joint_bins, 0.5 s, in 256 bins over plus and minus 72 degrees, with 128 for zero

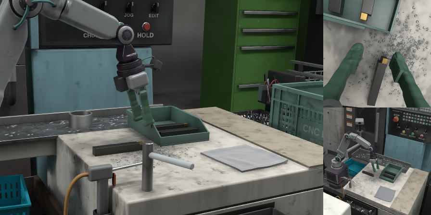R joints -4 19 94 -3 51 7, 464 26 878, 27 -3 -96, -1 -100 2, 44. Camera -39 -1016 1169, 46 86 -22, 89 -46 3

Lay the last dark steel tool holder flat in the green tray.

135 99 173 134 108 116 123
